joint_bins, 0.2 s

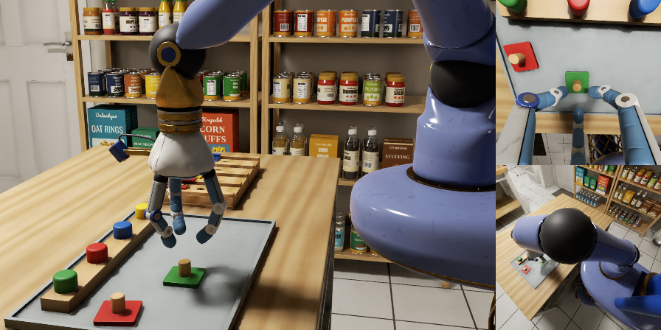R joints -63 42 -45 104 38 50 118, 460 229 81, 0 0 -100, -47 -88 0, 36, tips 0 -26 147, 22 13 147, -22 13 147. Torso joints 528. Base. Camera 227 916 384, 19 -94 -27, -98 -20 0

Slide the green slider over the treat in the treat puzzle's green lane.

128 129 128 128 128 128 129 64 128 128 128 128 128 128 128 128 128 128 128 128 128
